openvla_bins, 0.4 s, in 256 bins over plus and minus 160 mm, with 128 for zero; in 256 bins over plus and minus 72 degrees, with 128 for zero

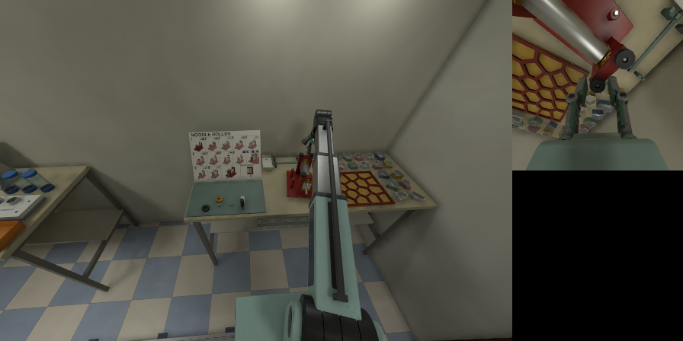R 320 -94 987, 0 72 70, -59 -56 58, 35. Base. Camera 791, 0 -72 -69

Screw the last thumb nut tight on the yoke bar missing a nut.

128 128 128 128 67 70 93 128 128 128
